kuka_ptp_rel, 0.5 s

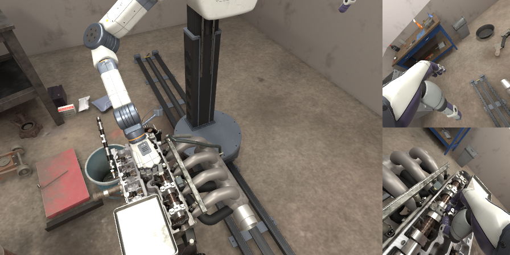R joints -15 53 -3 88 62 -35 -15, 433 -478 735, -1 0 -100, 99 16 -1, 4, tips 17 33 106, 19 60 108, 6 44 66, -10 42 59, -22 41 53. L joints 88 3 -49 77 40 -110 50, 625 -13 1258, 0 0 -100, -100 0 0, 96, tips 15 12 123, 21 -106 124, 4 -106 125, -13 -107 122, -28 -104 102. Torso joints 751. Base. Camera 920 -563 1474, -61 29 -74, 44 90 -1

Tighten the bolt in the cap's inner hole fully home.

R: PTP_REL {A1 10.25, A2 1.12, A3 -4.88, A4 -11.76, A5 26.76, A6 -15.47, A7 -47.11}
R: GRIP(3.5)
R: SET_thumb({thumb_x 0.2, thumb_y 1.2, thumb_z 0.7})
R: SET_index({index_x 0.0, index_y 0.9, index_z 0.0})
R: SET_middle({middle_x 0.0, middle_y 0.0, middle_z 1.5})
R: SET_ring({ring_x 0.0, ring_y 0.0, ring_z 1.0})
R: SET_little({little_x 0.4, little_y -0.5, little_z 1.0})
L: PTP_REL {A1 -0.06, A2 0.12, A3 0.05, A4 0.34, A5 0.03, A6 -0.15, A7 0.11}
